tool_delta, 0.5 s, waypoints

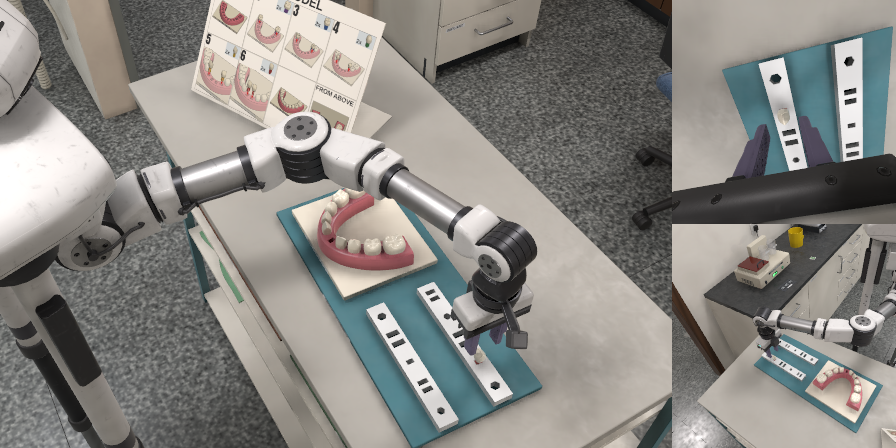R 217 1033 650, 0 100 1, -90 0 -43, 36. Base. Camera 1121, -1 76 65, 100 1 0

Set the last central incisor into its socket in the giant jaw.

R501500538500500500500
